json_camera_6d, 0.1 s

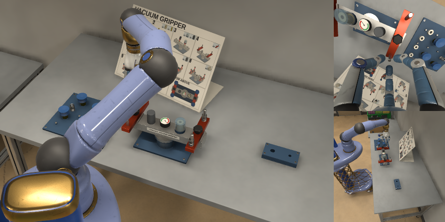R -87 -84 1476, 7 76 65, -85 -30 44, 22, tips 0 -19 147, 16 10 147, -16 9 146. Base. Camera 1145, 1 -73 -68
{"arm": {"position": [-0.087, -0.084, 1.476], "rotation": [-0.523, 0.578, -0.626, -0.849, -0.296, 0.437], "gripper": 0.022, "thumb": [0.000, -0.019, 0.147], "index": [0.016, 0.010, 0.147], "middle": [-0.016, 0.009, 0.146]}, "base": [0.000, 0.000, 0.000]}

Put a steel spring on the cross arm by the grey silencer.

{"arm": {"position": [-0.135, -0.094, 1.487], "rotation": [-0.545, 0.572, -0.613, -0.834, -0.298, 0.464], "gripper": 0.022, "thumb": [0.000, -0.019, 0.147], "index": [0.016, 0.010, 0.147], "middle": [-0.017, 0.009, 0.146]}, "base": [0.000, 0.000, 0.000]}
